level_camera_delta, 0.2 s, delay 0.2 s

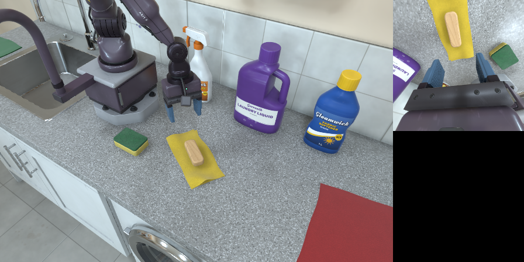R -37 517 599, 6 99 -13, -94 1 -35, 67. Camera 671, 0 70 71, 100 1 0

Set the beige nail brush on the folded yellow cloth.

done
